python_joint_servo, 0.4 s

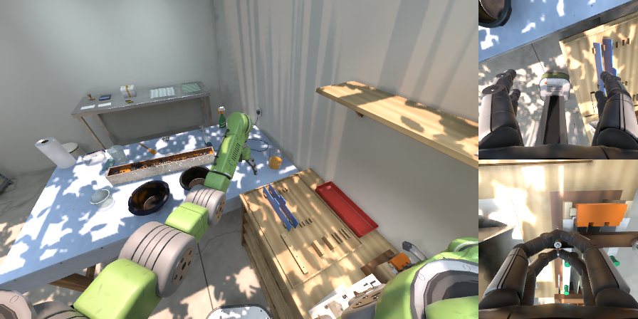R joints 74 -21 87 34 136 124 133, 201 -599 147, -1 0 -100, 35 -94 0, 0, tips 20 -2 143, 18 4 145, -18 6 145, -18 -7 145. L joints -23 63 -8 60 113 156 -134, 636 -38 282, 0 0 -100, 0 -100 0, 126, tips 18 74 147, 18 -74 147, -18 -74 147, -18 74 147. Torso joints 840. Base. Camera 118 -8 842, 73 -4 -69, -6 -100 0
right.servo_j([1.283, -0.359, 1.512, 0.590, 2.382, 2.168, 2.316])
right.gripper.move(0.000)
right.move_thumb(0.020, -0.002, 0.143)
right.move_index(0.018, 0.004, 0.145)
right.move_middle(-0.018, 0.006, 0.145)
right.move_ring(-0.018, -0.007, 0.145)
left.servo_j([-0.400, 1.106, -0.140, 1.054, 1.977, 2.718, -2.336])
left.gripper.move(0.126)
left.move_thumb(0.018, 0.074, 0.147)
left.move_index(0.018, -0.074, 0.147)
left.move_middle(-0.018, -0.074, 0.147)
left.move_ring(-0.018, 0.074, 0.147)
torso.move(0.840)
base.move(0.000, 0.000, 0.000)

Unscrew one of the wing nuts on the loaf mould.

right.servo_j([1.291, -0.370, 1.529, 0.593, 2.377, 2.179, 2.301])
right.move_thumb(0.019, -0.008, 0.145)
right.move_index(0.018, 0.007, 0.145)
right.move_middle(-0.018, 0.007, 0.145)
right.move_ring(-0.018, -0.008, 0.145)
left.servo_j([-0.399, 1.098, -0.135, 1.063, 1.963, 2.734, -2.350])
